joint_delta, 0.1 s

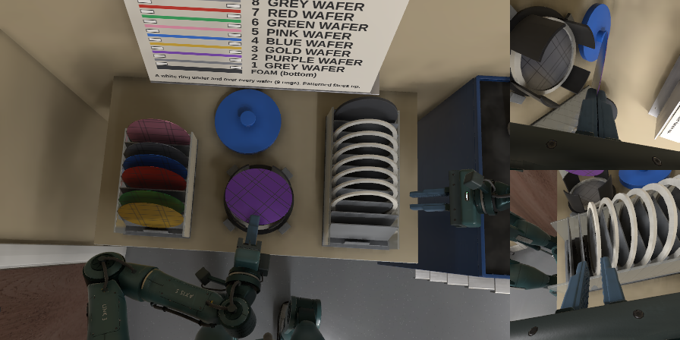R joints 69 74 -81 88 -42 74 -89, 432 -310 997, -2 79 -62, 100 -1 -5, 16. L joints 39 24 -84 139 -21 -106 -16, 366 36 996, 88 -10 -47, 46 -4 88, 0. Torso joints 447. Base. Camera 309 29 1957, 17 1 -98, 6 -100 0

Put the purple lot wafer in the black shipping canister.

R500497499498499502504500 L497504492495488508506500 B500500500
